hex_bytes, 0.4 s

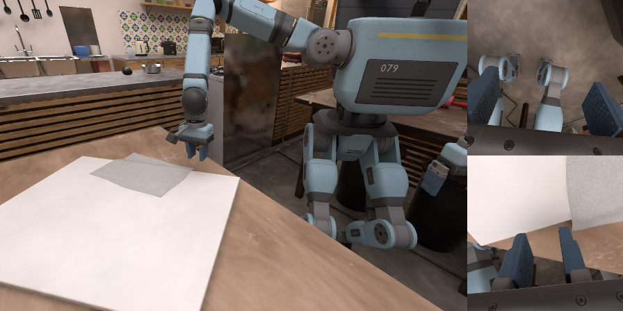R -107 346 632, 0 100 0, -94 0 35, 32. L 515 297 411, 0 100 0, -100 0 6, 94. Camera 1244, 1 48 88, 100 -3 0

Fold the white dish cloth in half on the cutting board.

87796B9E180380387DA91800800800800800800000
